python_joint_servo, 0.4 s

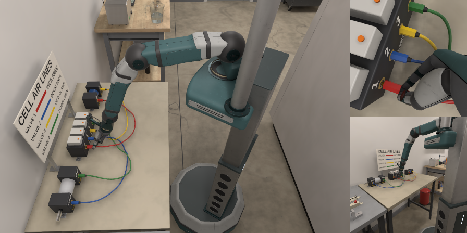R joints -36 88 70 -1 116, 546 383 48, 12 76 -64, 35 -64 -69, 0, tips 14 38 124, 16 56 125, 7 44 67. Torso joints 975. Base. Camera -170 784 1107, 33 -57 -75, -86 -52 1
arm.servo_j([-0.629, 1.543, 1.225, -0.014, 2.021])
arm.gripper.move(0.000)
arm.move_thumb(0.014, 0.038, 0.124)
arm.move_index(0.016, 0.056, 0.125)
arm.move_middle(0.007, 0.044, 0.067)
torso.move(0.975)
base.move(0.000, 0.000, 0.000)

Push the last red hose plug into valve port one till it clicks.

arm.servo_j([-0.629, 1.566, 1.147, 0.036, 2.021])
arm.move_thumb(0.017, 0.056, 0.117)
arm.move_index(0.020, 0.036, 0.117)
arm.move_middle(0.007, 0.045, 0.063)
